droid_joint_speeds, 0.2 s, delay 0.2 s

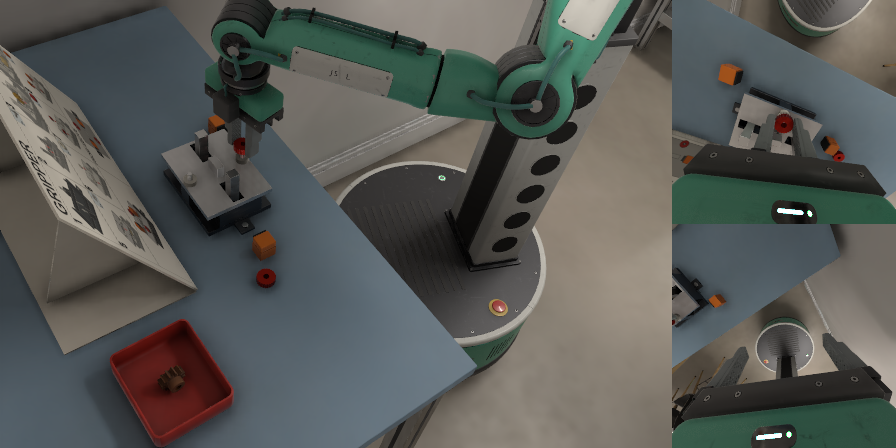R joints 19 7 -33 104 18 -115 38, 495 -81 217, 0 0 -100, 0 -100 0, 110. L joints 19 17 -30 85 24 -93 62, 547 204 87, -1 1 -100, -57 82 1, 26. Torso joints 945. Base. Camera 692 951 889, -24 -57 -79, -96 24 12

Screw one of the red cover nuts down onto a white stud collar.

[0.00, 0.00, 0.00, 0.00, 0.00, 0.00, 0.00, 0.00, -0.01, -0.01, 0.00, -0.05, -0.01, 0.04, -0.01, 1.00, 0.000, 0.000, 0.000, 0.00]
